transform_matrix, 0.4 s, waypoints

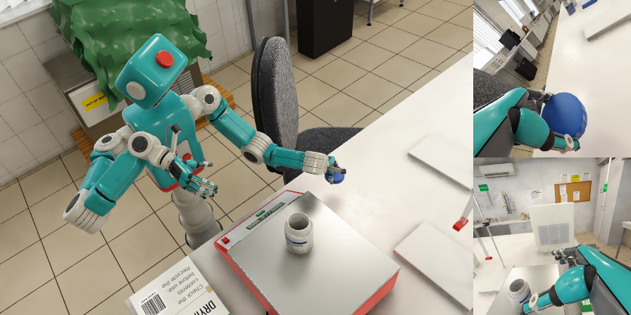R 362 -20 407, 40 76 -51, 90 -43 8, 63, tips 10 -8 81, 14 69 82, 3 70 83, -8 70 80, -19 69 68. L 353 373 85, 17 16 -97, 56 -83 -4, 56, tips 10 2 82, 16 -66 83, 4 -62 83, -6 -26 38, -14 -27 35. Camera 869 -205 1001, -62 31 -72, 58 80 -16
right matrix: 0.159 0.901 0.404 0.362 0.486 -0.427 0.763 -0.020 0.860 0.075 -0.505 0.407; gripper: 0.063; thumb: 0.010 -0.008 0.081; index: 0.014 0.069 0.082; middle: 0.003 0.070 0.083; ring: -0.008 0.070 0.080; little: -0.019 0.069 0.068
left matrix: 0.811 0.560 0.169 0.353 0.538 -0.828 0.159 0.373 0.229 -0.038 -0.973 0.085; gripper: 0.056; thumb: 0.010 0.002 0.082; index: 0.016 -0.066 0.083; middle: 0.004 -0.062 0.083; ring: -0.006 -0.026 0.038; little: -0.014 -0.027 0.035

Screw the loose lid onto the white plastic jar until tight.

right matrix: 0.108 0.935 0.338 0.395 0.381 -0.353 0.855 0.000 0.918 0.036 -0.394 0.356
left matrix: 0.895 0.404 0.192 0.411 0.314 -0.873 0.373 0.341 0.318 -0.274 -0.908 0.159; gripper: 0.042; thumb: 0.010 -0.009 0.083; index: 0.016 -0.063 0.084; middle: 0.005 -0.055 0.083; little: -0.014 -0.027 0.034
